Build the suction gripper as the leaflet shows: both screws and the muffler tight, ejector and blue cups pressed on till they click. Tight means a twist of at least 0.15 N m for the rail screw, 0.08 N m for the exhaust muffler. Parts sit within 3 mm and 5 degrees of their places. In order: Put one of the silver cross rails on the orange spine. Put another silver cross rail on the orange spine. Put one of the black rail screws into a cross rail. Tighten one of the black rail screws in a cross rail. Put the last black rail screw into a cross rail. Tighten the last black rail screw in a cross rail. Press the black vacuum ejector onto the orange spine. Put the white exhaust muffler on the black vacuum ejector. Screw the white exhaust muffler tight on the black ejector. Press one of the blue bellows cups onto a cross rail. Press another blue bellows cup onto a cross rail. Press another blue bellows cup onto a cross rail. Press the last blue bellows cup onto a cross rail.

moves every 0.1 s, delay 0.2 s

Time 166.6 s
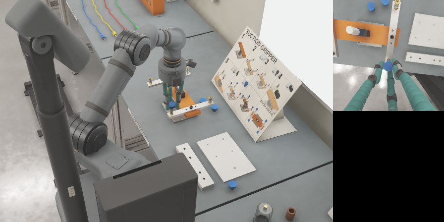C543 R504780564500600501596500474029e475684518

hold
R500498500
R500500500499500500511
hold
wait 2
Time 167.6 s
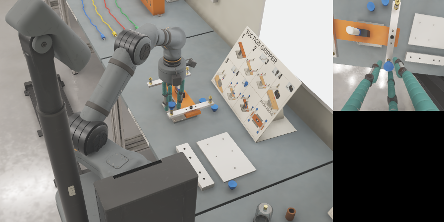C543 R504780564500600500597500474040e474684518

hold
R500499500
R500493500
R501486499
R504482495
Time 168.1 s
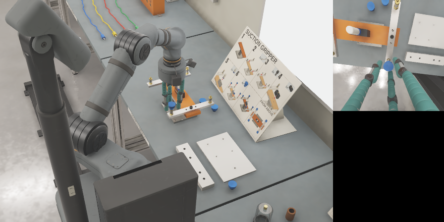C543 R504780564500600500597500474040e474684518

R508483489
R517490477
R527497465
R533500457
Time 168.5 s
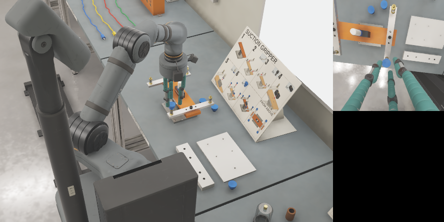C543 R506773562500600500597500474040e474680515

R535500454e516495476
R535500453e517497477
R535500453
R536501453
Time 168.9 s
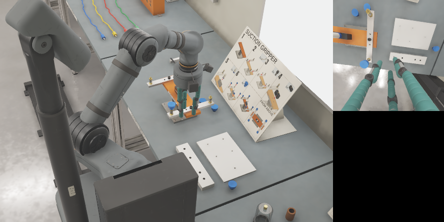C543 R520772544500600501597500474040e480676505

R536504454
R536506454
R535510454
R534516455
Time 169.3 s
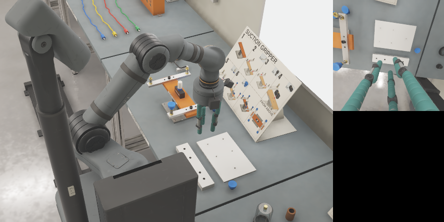C543 R536773523500600501597500474040e489675496

R533522457
R529531463
R524539469e526526488
R516545479e520530491
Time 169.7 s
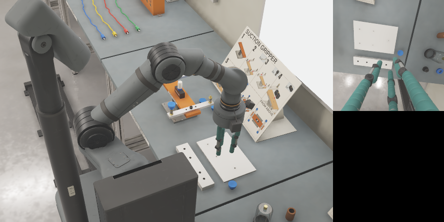C543 R551780504500600501597501474040e501678489

R508545489
R503535496
R501522500
R500510501
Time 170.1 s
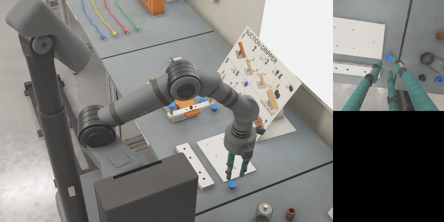C543 R558799494499600500597501474040e512691485

hold
hold
hold
hold
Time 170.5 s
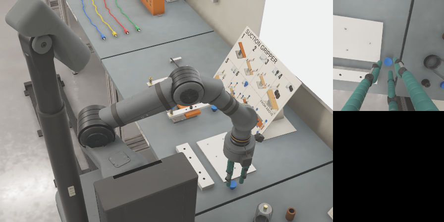C543 R559805493500600500597500474040e513694485

hold
R500505501
R500510502
R500513501
R500514501
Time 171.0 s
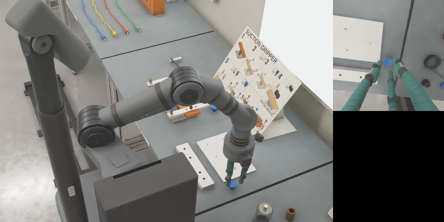C543 R559805494500600500597500474040e513695485

R500513500
R500510500
R500506500
hold
